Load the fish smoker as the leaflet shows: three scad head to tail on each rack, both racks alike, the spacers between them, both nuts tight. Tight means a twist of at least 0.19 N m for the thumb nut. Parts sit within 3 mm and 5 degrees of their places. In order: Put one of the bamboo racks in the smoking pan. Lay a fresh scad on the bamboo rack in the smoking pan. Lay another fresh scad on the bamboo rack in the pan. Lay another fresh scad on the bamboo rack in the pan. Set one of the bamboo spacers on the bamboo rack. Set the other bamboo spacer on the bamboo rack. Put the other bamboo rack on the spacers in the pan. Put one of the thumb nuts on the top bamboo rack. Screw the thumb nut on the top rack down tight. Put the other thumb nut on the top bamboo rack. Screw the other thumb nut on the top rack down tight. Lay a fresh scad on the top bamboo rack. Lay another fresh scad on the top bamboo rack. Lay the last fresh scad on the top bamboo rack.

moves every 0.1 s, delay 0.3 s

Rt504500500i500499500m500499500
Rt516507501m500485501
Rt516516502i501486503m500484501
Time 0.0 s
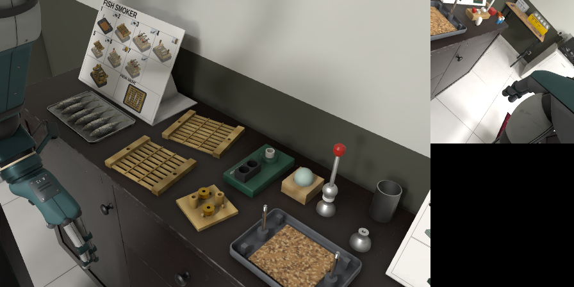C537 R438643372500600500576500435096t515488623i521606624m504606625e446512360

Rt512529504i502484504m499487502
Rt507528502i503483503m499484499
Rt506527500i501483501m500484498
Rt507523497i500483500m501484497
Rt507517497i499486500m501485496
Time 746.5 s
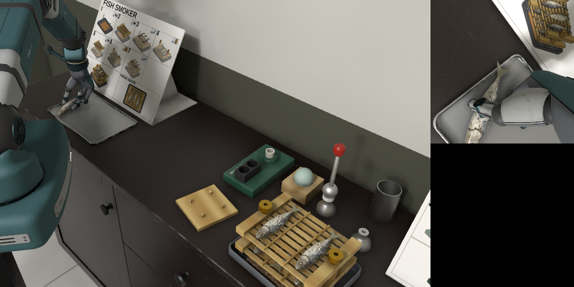C537 R387682542466580450545560566000t558541618i520548622m505540564e400573473

R500495500t500499500i500504501
R500495500t498501500
R500496500t495506500
R501497500t493508499
Rt493507499
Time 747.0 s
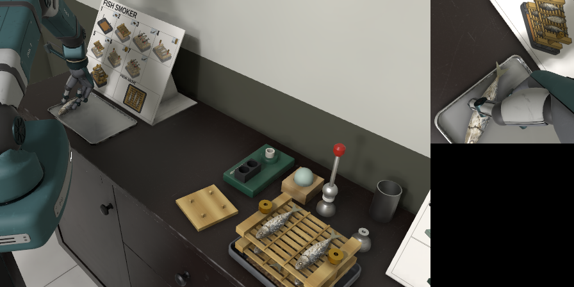C537 R387680542466580450545560566000t558541618i520554624m505540564e400572472

Rt495505499
Rt497504498
hold
Rt499503497
Rt499502498
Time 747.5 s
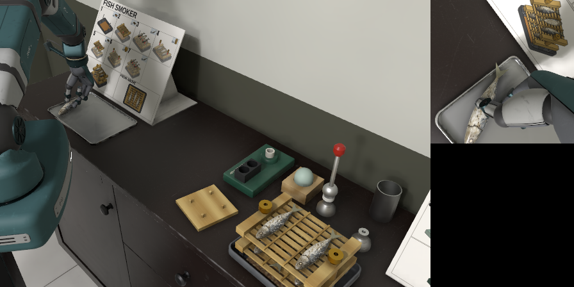C537 R387679542466580450545560566000t550549617i520555624m505540564e400572472

hold
Rt500501500
Rt504487505i501494498
Ri501493498
Rt504486504i500493497
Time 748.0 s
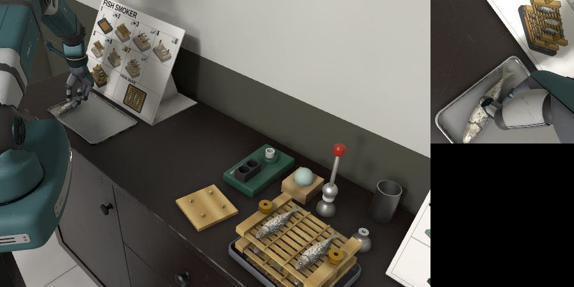C537 R387679542466580450545560566000t548553614i520555624m505540564e400572472

hold
Rt501497501
hold
Rt501500500
hold
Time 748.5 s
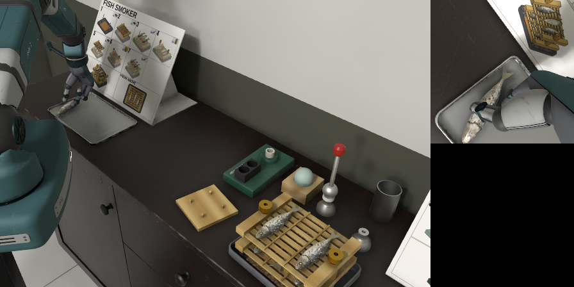C537 R387679542466580450545560566000t553538620i520547621m505540564e400572472

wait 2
R500499499500498500500t506500498
R500499498500496500500
R501499498500494500500
R501499498500494500500t505501498
R501500498500495500500t504501498
R500500498500495500500
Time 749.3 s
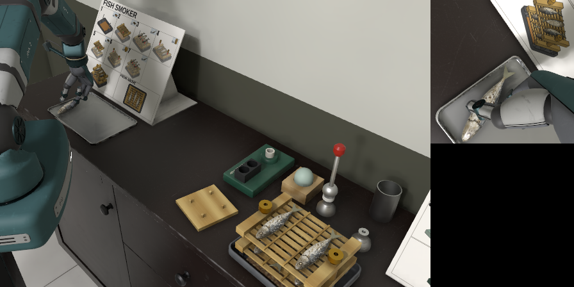C537 R387679541469580448542560568000t559537618i520547621m505540564e400571472

hold
hold
hold
R500502499
R500505499
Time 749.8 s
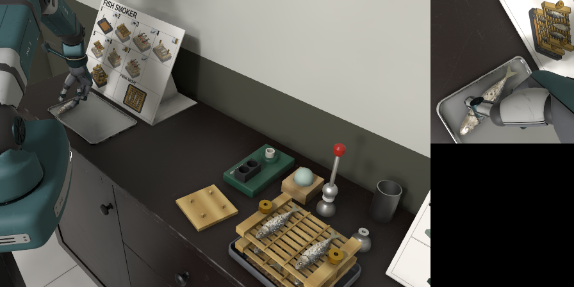C537 R387679540472580446537560571000t563538616i520547621m505540564e400571472

R501506500
R501506500
R501506500
R500505500
R500503501
hold
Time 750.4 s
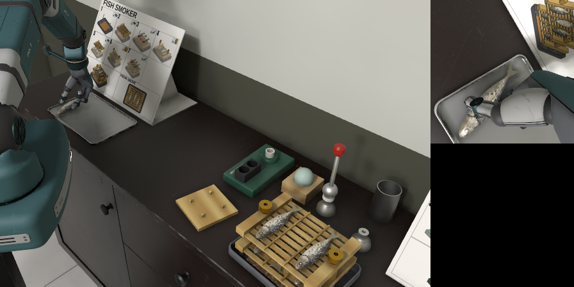C537 R388682540472580446537560570000t563538616i520547621m505540564e400573473

Ri501502501
Ri502503502
Rt487506503i502504503
Rt484507503i502506503
Rt486507502i501507503
Rt488505502i499507502
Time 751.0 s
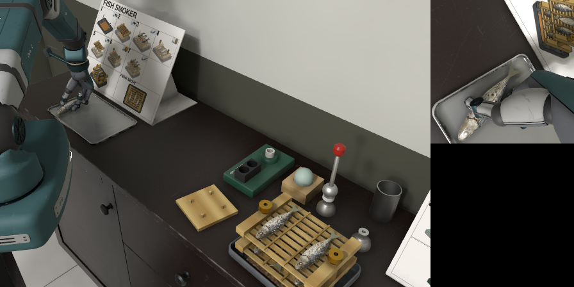C537 R388683540472580447537560571000t563538616i521546621m505540564e401574473

Rt492506501i499507502
R500502499t496506499i498507501
Rt499508498i499506501
Rt499509497i500504501
Rt498511496i501502502
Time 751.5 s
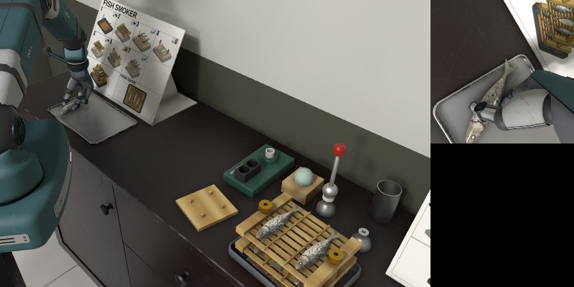C537 R388682540472580447537560571000t554540619i520548621m505540564e400573473

Rt496511496i502499501
Rt494511497i501496500
Rt493507499i501495500
Rt493505500
Rt494502501
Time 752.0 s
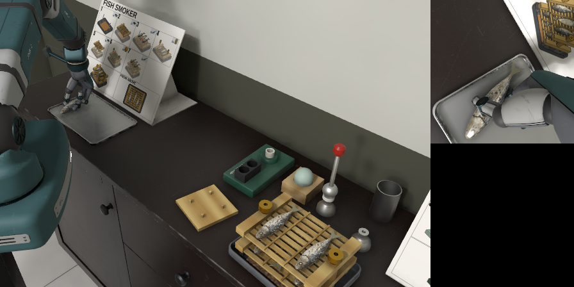C537 R388683540472580447537560571000t556548615i521548621m505540564e401573473

R500499499t497499501i500500499
R500497499t500497500i499507501
R500496500
R500495501t494502502i500505501
R500495501t493505500i500501500
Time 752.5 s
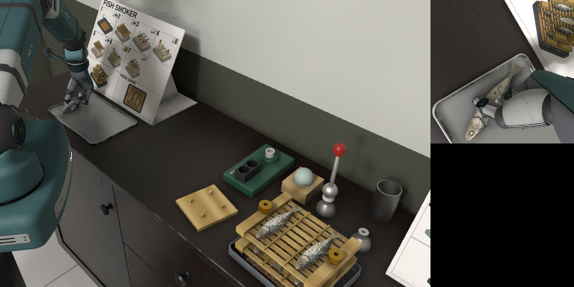C537 R388683540472580447537560571000t556546615i521543620m505540564e400573473

R500496500t493504502i500498500
R500496499t496504499i500497499
R500497499t500503499i500495499
Rt500499500i500494498
Rt500498500
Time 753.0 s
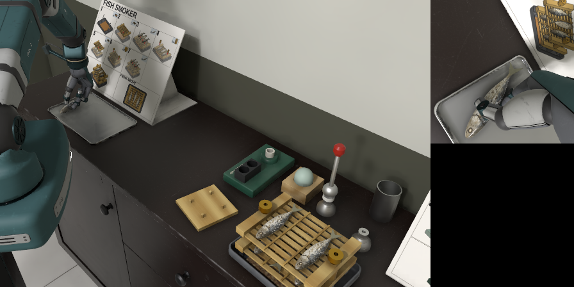C537 R388680540472580447537560571000t551548616i520549622m505540564e401572472

R500500500t499498501i500500499
Rt497498502i500503501
Rt500490505i500504501
Rt504491503
Rt504493502i500505502
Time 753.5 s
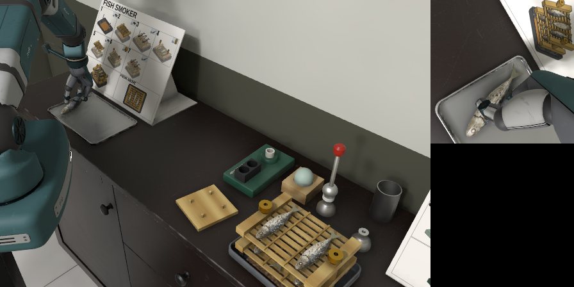C537 R388680540472580447537560571000t550547616i520544620m505540564e401572472

Rt503497500i500506502
R500500500t503498499i501508503
Rt504499499i501503502
Rt505500499i500498500
Rt505500499i500496499
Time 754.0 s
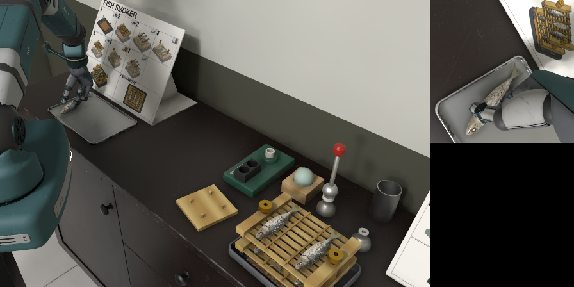C537 R388680540472580447537560571000t553538620i520550622m505540564e401572472

Rt505501498i499496498
Rt505501497
Rt505501497i500499499
hold
hold
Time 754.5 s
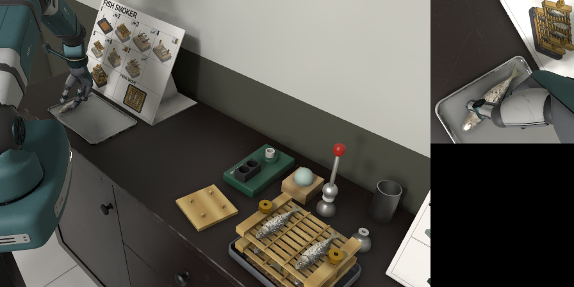C537 R388680540472580447537560571000t560538618i521548622m505540564e401572472

R501499500
R502499500
R503500501
R503500501
R503500501
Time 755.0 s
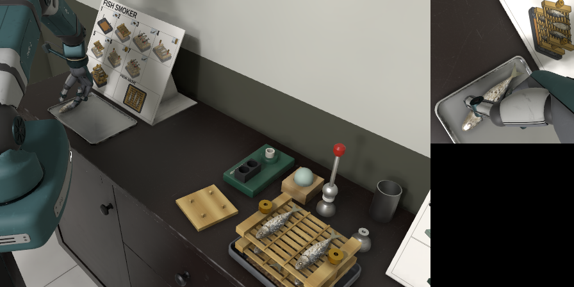C537 R388680540472580447537560571000t564538615i521547621m505540564e401571472

R503499501
R503499501
R503499501
hold
hold
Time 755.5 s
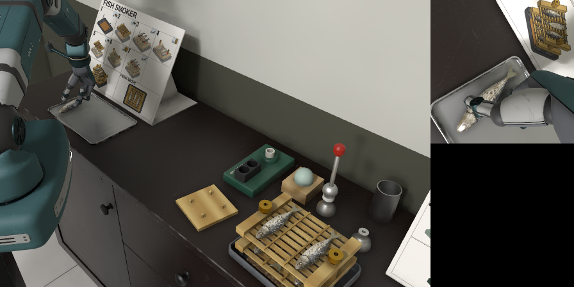C537 R390679541472580447537560571000t564539615i521547621m505540564e402572472

hold
R499501500500504500500
R498501501500507500500
R498502501500506500500
R498503501500505500500
R499505501
